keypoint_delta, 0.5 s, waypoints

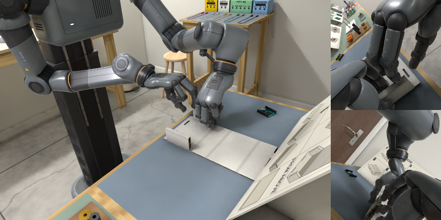R 37 361 613, 50 82 -28, 71 -57 -41, 29, tips 17 24 124, 26 70 124, 6 69 125, -13 40 66. L 95 393 580, 9 99 11, 64 -14 76, 10, tips 17 -33 122, 25 -60 123, 6 -60 122, -14 -42 56. Base. Camera 418, -4 52 85, 100 8 0

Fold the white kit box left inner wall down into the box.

R497511499497503503504498499t500499500i500500500m500500500r500500500 L500500500497500497503499503t500499499i500500500m500500501r500501503 B500500500
